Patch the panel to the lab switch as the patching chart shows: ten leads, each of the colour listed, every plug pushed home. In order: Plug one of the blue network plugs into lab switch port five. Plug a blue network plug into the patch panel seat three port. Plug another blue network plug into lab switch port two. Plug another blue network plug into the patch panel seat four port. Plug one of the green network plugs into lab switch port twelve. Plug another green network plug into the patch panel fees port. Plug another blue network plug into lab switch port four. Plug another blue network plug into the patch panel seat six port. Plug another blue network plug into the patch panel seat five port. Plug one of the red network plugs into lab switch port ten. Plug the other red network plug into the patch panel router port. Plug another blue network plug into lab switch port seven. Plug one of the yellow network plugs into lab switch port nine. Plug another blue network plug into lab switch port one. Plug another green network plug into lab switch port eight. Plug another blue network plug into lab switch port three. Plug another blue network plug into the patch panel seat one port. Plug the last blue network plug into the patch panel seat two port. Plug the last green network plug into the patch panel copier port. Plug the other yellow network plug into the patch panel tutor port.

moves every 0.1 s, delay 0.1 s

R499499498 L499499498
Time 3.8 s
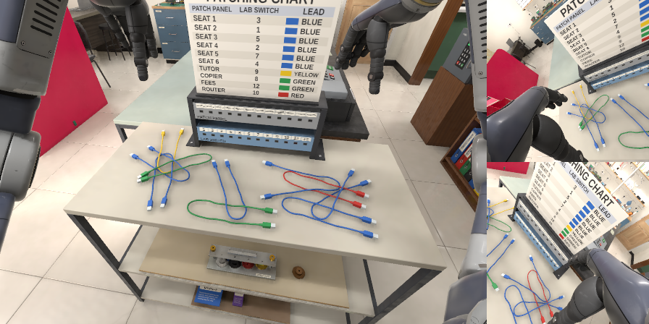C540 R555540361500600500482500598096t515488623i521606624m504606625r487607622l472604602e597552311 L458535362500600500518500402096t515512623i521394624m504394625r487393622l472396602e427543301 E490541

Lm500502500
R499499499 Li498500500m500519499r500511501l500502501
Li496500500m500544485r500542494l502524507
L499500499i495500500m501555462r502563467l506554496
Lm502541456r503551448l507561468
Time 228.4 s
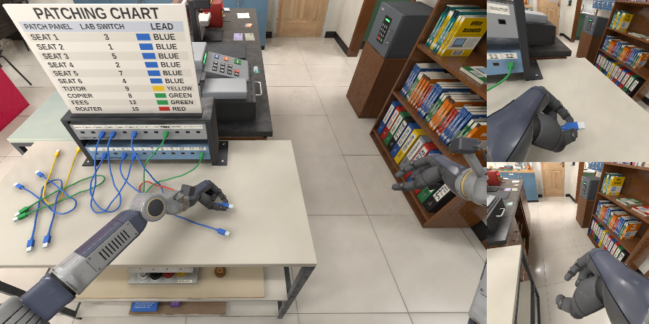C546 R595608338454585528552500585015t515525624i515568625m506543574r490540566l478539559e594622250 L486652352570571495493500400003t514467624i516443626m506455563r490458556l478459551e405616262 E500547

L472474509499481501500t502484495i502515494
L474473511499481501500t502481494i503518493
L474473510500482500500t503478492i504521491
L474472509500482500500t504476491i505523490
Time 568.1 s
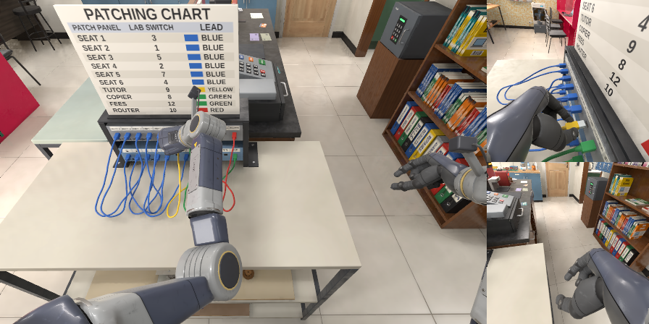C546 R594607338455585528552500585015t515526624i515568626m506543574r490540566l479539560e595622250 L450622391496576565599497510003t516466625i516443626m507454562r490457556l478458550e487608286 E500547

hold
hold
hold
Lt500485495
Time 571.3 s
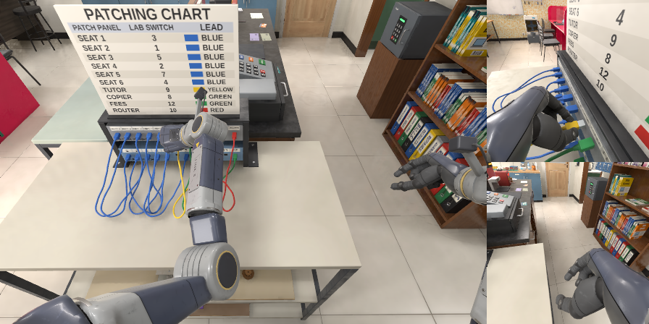C546 R594607338455585528552500585015t515526624i515568626m506543574r490540566l479539560e595622250 L451622393494578562600505503003t516466624i516443626m507454563r490457556l478458550e486608286 E500547

Lt502479492i503522491
Lt502476491i504525490
Lt503475490i503528487
Lt503473488i500531484
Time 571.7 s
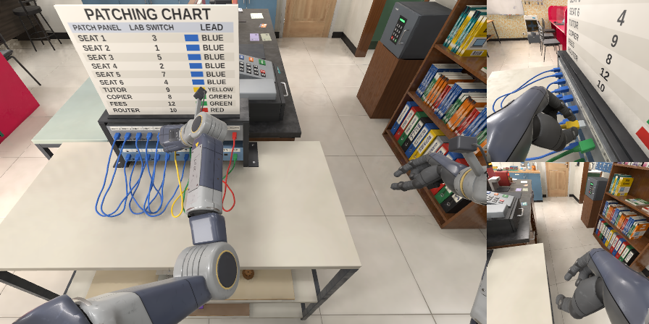C546 R594607338455585528552500585015t515526624i515568626m506543574r490540566l479539560e595622250 L450622393494578562600505503002t516465624i521442627m507454563r490457556l478458550e486608286 E500547

Lt504475490i504528487
Lt503483494i503519492m500500499
Lt502486495i502516494
hold
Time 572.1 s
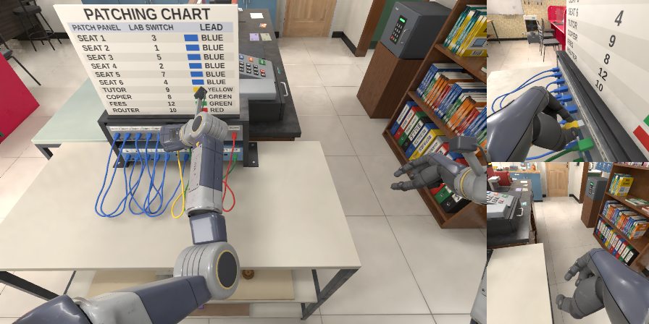C546 R594607338455585528552500585015t515526624i515568626m506543574r490540566l479539560e595622250 L451622393494578562600505503002t516466624i516443626m507454563r490457556l478458550e486608286 E500547

L499500499t502485495
hold
hold
hold
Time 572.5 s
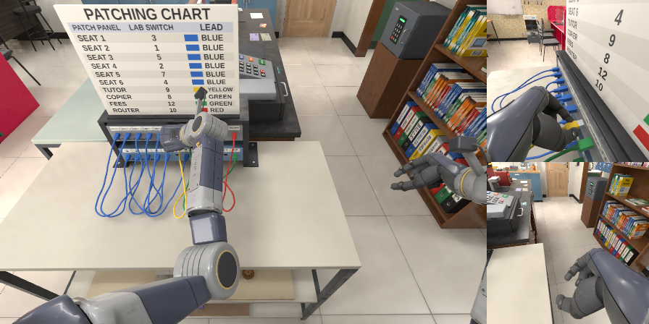C546 R594607338455585528552500585015t515526624i515568626m506543574r490540566l479539560e595622250 L451622393494578562600505503003t516466624i516443626m507454562r490457556l478458550e486608286 E500547

L499499500499501501500
L498499502
L499499503499499501500
L500499503500498500500
Lt502482494i503519493m500501501
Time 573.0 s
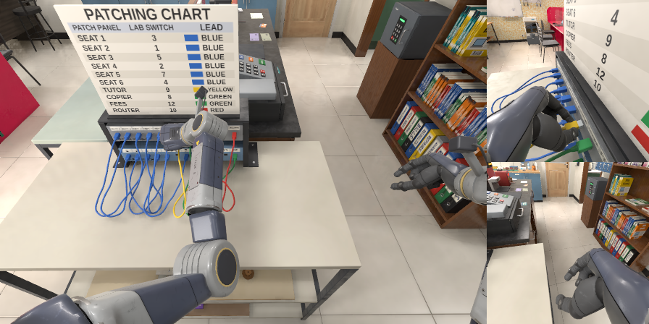C546 R594607338454585528552500585015t515526624i515568626m506543574r490540566l479539560e595622250 L451622394493579561600507502003t516466624i516443626m507454562r490457556l478458550e486607288 E500547

L499500501500499500500t503479492i504522491
Lt503476491i504525490
Lt504474490i505527488
Lt504472488i505530485
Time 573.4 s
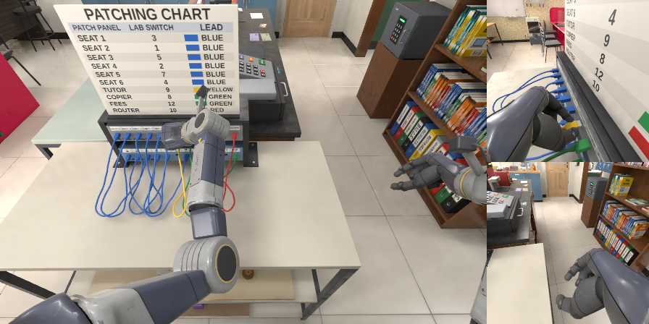C546 R594607338454585528552500585015t515526624i515568626m506543574r490540566l479539560e595622250 L451622395492579561600507504002t516465624i517443627m507455563r490457556l478458550e486606288 E500547

Lt505468485i505535481
L501500502501497500500t505464482i507537479
L503500504501494500500t505468485i507533483
L502500507t506465482i508536479
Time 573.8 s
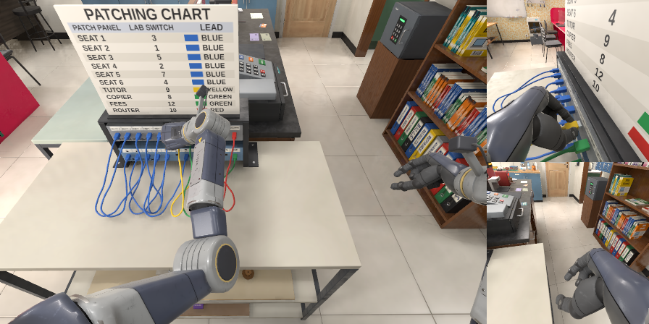C546 R594607338455585528552500585015t515526624i515568626m506543574r490540566l479539560e595622250 L451622395491578561600507506001t516465624i516443626m507455563r490457556l478458550e486606289 E500547

L501500510t507462480i509540476
L500500509500500500500t508461479i510542474
hold
L499501500501504499500i510543473
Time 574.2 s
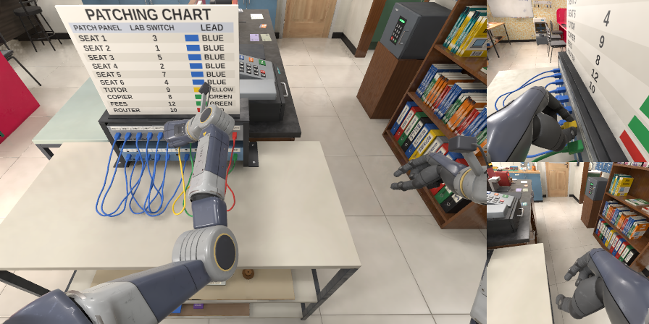C546 R594607339455585528552500585015t515526624i515568626m506543574r490540566l479539560e595622251 L451622398488579561599507510000t514463624i516442627m507455563r490457556l478458550e486603293 E500547

L497500495500508499500t509463479
L497500495500506500500
Lt506464481i509541476
L499499497500501500500t505467484i508538479m500500499
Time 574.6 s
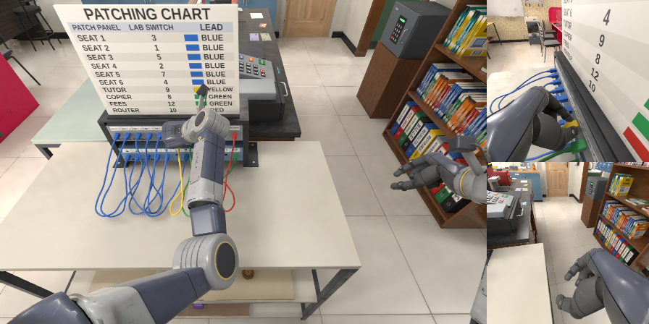C546 R594607338455585527552500585015t515526624i515568626m506543574r490540566l479539560e595622250 L451622396493579561600507503000t517464624i516442627m507455563r490457556l478458550e486606289 E500547

Lt504475489i506531485m500499498r500499499
Lt503478491i505527488m500499499
Lt503474488i506531485
Lt504470486i507535482
Lt503474489i506530486
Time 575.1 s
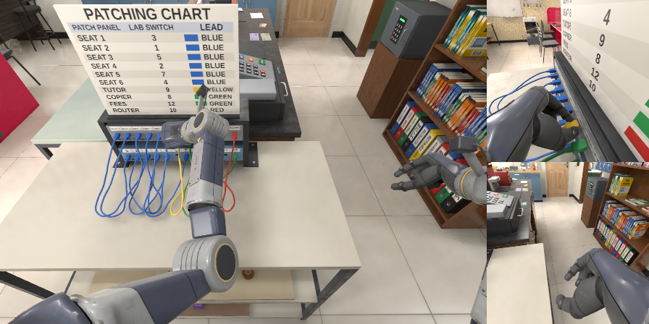C546 R594607338455585528552500585015t515526624i515568626m506543574r490540566l479539560e595622250 L451622396493579561600507502001t517464624i516442627m507454562r490456555l478458550e486606288 E500547

Lt501490497i502512496
Lt500501500i500499500
Lt500502500i500498500
Lt500503500i500497500
Lt500504500i500497500
Lt499507500i499492499m500501504r500503503l500501501
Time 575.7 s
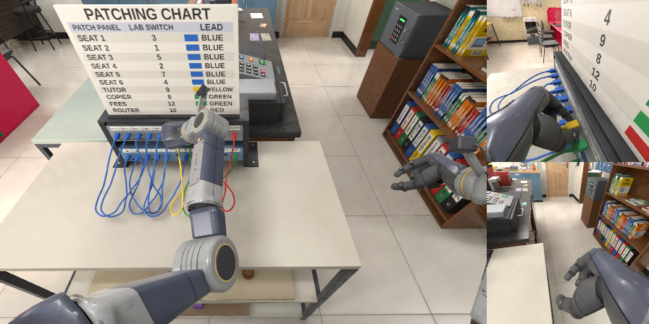C546 R594607338454585528552500585015t515526624i515568626m506543574r490540566l479539560e595622250 L451622396493579561600507502006t517467624i516439627m507454562r490456555l478458550e486606289 E500547

Lt498504500i499494499m500502507r500504505l501502505
Li499497499m500502508r500502505l500502504
Lt498502500m499500504l501502506
Li500501500m499499504r500499504
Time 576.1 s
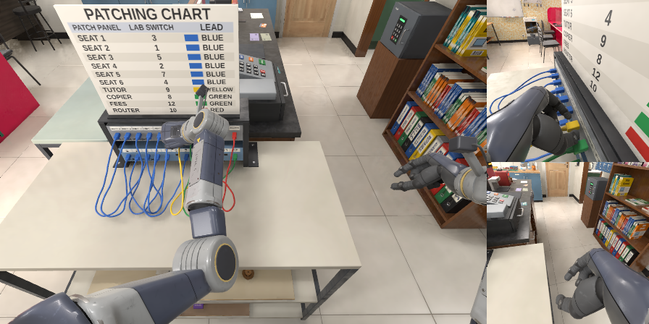C546 R594607338455585528552500585015t515526624i515568626m506543574r490540566l479539560e595622250 L451622396493579561600507502011t517471624i515433626m507456568r490460560l478460554e486606289 E500547

Lt497503501m500500502r500499504l501500504
Lm500500502l500500502
L499498497m500500502r500500502
L499495494t498504501m500500502l500500501
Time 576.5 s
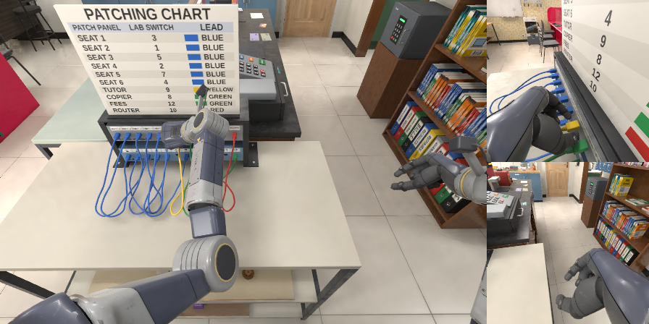C546 R594607338455585528552500585015t515526624i515568626m506543574r490540566l479539560e595622250 L451622396493579561600507502011t516471624i515434626m506456572r490458564l479461559e486606289 E500547

L500488489t498503500m500500502r500501501
L500480483500502500500t500502500i500499500e509501492
L498475478500504500500t501500500r500501501
L497474474499507499500i500498500
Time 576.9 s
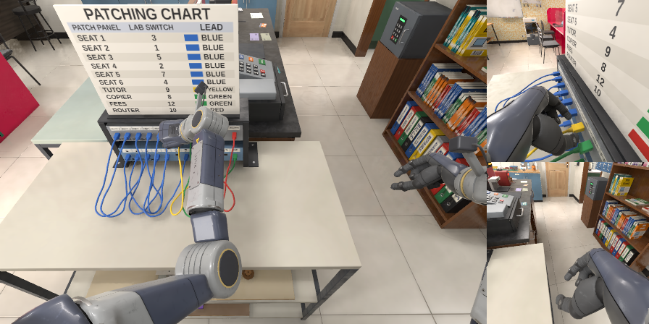C546 R594607338454585528552500585015t515526624i515568626m506543574r490540566l479539560e595622250 L451617391494579561600507501014t513474625i515434626m506456574r490459565l479461560e488607286 E500547

L491479470499510499500t501500500
L486486467498513499500
L481493463498515499500
L479497461498517499500
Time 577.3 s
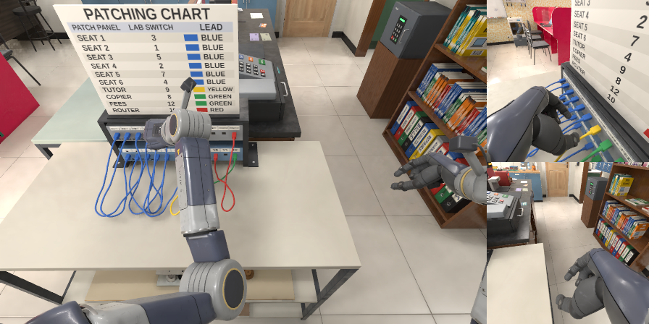C546 R594606338454585528552500585015t515526624i515568626m506543574r490540566l479539560e595622250 L448608379504580560599505486015t515474625i515432626m506456574r490460566l479461560e489612279 E500547

L477499461498518500500
L475499463498518500500
L473499464498518499500
L472498465498518499500
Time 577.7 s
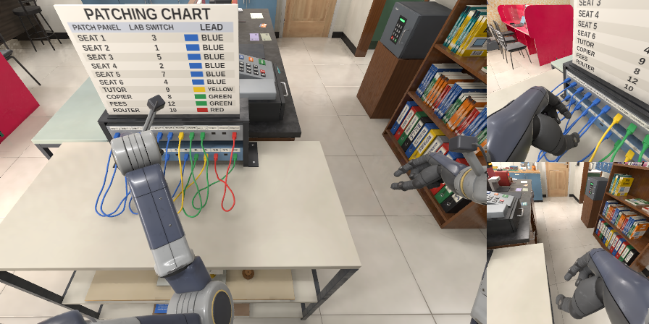C546 R594606338454585528552500585015t515526624i515568626m506543574r490540566l479539560e595622250 L440607362520581555592504461015t515474625i515432626m506456574r490460566l479461560e483620272 E500547

L472498466497518500500
L471499468497518500500
L469499472498518500500
L467499475498518500500
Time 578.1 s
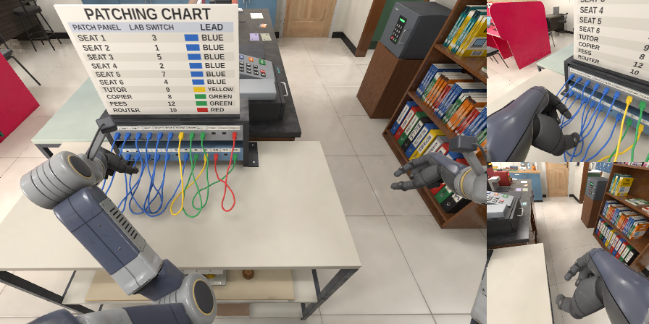C546 R594606338454585528552500585015t515526624i515568626m506543574r490540566l479539560e595622250 L428607347534583544578501438015t515474625i515432626m506456574r490460566l479461560e474622276 E500547

L467499479498517501500e471487533
L468499483499515501500
L475499489499512500500
L484500493499508500500
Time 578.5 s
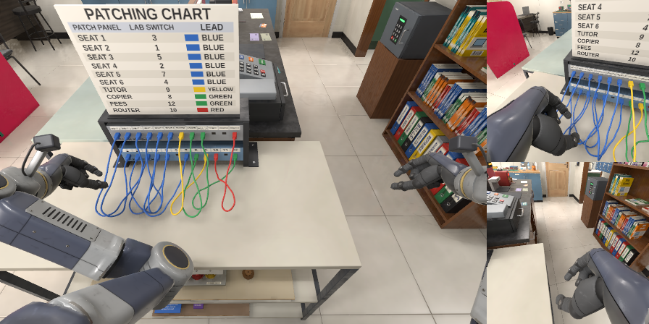C546 R594607338454585528552500585015t515526624i515568626m506543574r490540566l479539560e595622250 L415607337543584533560500420015t515474625i515432626m506456574r490460566l479461560e462617289 E500547

L492500496
L497499498500501500500
hold
L500500499
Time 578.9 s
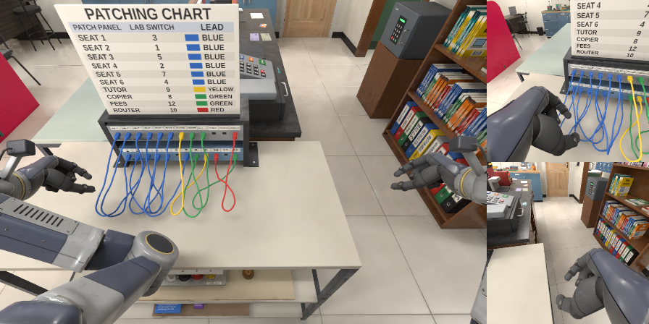C546 R594606338455585528552500585015t515526624i515568626m506543574r490540566l479539560e595622250 L411606336545584529554500416015t515474625i515432626m506456574r490460566l479461560e456615293 E500547

hold
hold
hold
hold
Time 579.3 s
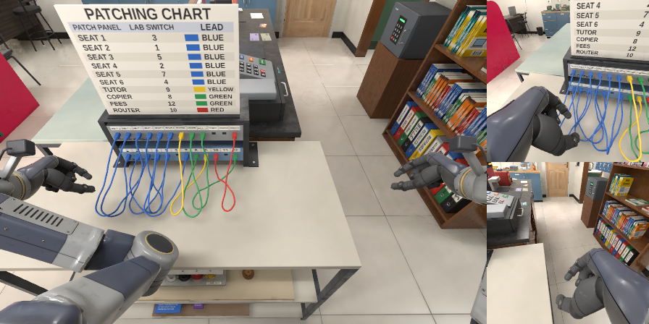C546 R594606338455585528552500585015t515526624i515568626m506543574r490540566l479539560e595622250 L411607336545584529554500416015t515474625i515432626m506456574r490460566l479461560e456615293 E500547

hold
hold
hold
hold
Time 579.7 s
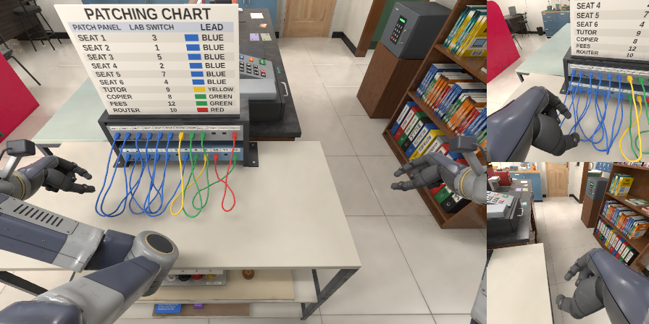C546 R594606338455585528552500585015t515526624i515568626m506543574r490540566l479539560e595622250 L411607336545584529554500416015t515474625i515432626m506456574r490460566l479461560e456615292 E500547

done
